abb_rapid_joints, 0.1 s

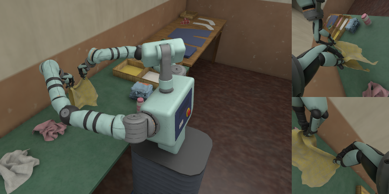R joints 97 42 -66 86 88 -97 96, 614 -56 323, 9 0 -100, 100 0 9, 0, tips 18 33 105, 18 42 105, 4 38 104. L joints 86 32 -35 57 123 -105 -20, 614 70 322, 14 -1 -99, 0 100 -1, 0, tips 14 -46 102, 19 -54 105, 4 -30 100. Torso joints 251. Base. Camera -245 758 1016, 37 -71 -60, -88 -47 2
T_ROB_R: MoveAbsJ [96.8,41.8,-65.8,86.5,87.6,-97.1,95.8], vmax, fine, tool0;
T_ROB_R: g_MoveTo 0.0;
T_ROB_R: Set_thumb [18.5,33.1,104.9];
T_ROB_R: Set_index [17.5,42.1,104.9];
T_ROB_R: Set_middle [4.2,37.5,104.3];
T_ROB_L: MoveAbsJ [86.1,31.8,-34.8,57.4,122.8,-105.4,-20.1], vmax, fine, tool0;
T_ROB_L: g_MoveTo 0.0;
T_ROB_L: Set_thumb [14.3,-46.4,102.2];
T_ROB_L: Set_index [18.6,-54.4,105.2];
T_ROB_L: Set_middle [4.3,-29.5,100.2];
Set_torso [250.8];
Set_base [0.0,0.0,0.0];

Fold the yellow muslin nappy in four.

T_ROB_R: MoveAbsJ [96.7,42.0,-65.7,86.6,87.6,-96.9,95.7], vmax, fine, tool0;
T_ROB_R: Set_thumb [16.7,62.5,89.1];
T_ROB_R: Set_index [15.7,24.5,95.4];
T_ROB_R: Set_middle [4.6,29.6,98.8];
T_ROB_L: MoveAbsJ [86.2,31.6,-34.8,57.2,122.7,-105.4,-20.1], vmax, fine, tool0;
T_ROB_L: Set_thumb [17.1,-68.0,89.1];
T_ROB_L: Set_index [17.0,-35.6,97.8];
T_ROB_L: Set_middle [4.3,-29.3,100.1];
Set_base [-0.4,15.9,0.0];
